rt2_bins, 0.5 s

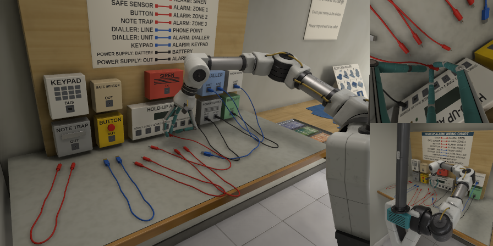R 699 116 50, 32 12 -94, 88 33 34, 15, tips 0 -19 167, 10 6 201, -9 6 201. Base. Camera -26 717 495, 67 -63 -39, -67 -74 5

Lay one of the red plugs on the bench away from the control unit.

0 90 59 132 128 128 82 255 128 128 128 128 128 128 128 128 128 128 128 128
